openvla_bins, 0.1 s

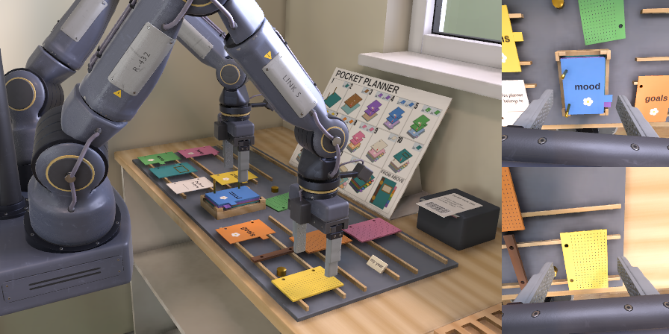R 111 155 968, -1 94 35, 48 31 -82, 83. L -35 5 1268, -1 94 35, 38 33 -87, 83. Base. Camera 552, 1 -94 -35

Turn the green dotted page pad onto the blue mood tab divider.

128 128 128 128 128 128 193 130 127 128 128 141 133 193 128 128 128
